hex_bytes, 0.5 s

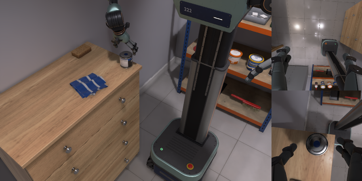R -65 740 1124, 15 92 36, 89 3 -45, 100, tips 0 -59 146, 12 58 147, -12 57 147. L 396 477 513, 0 100 0, -80 0 60, 126, tips 0 75 145, 12 -74 147, -12 -74 147. Camera 854, -1 68 73, 100 1 0

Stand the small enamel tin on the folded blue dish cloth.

6CB808AD97B465D80035C8008008008008008008008008007FD8017FC800800800000800800800800800800800800800
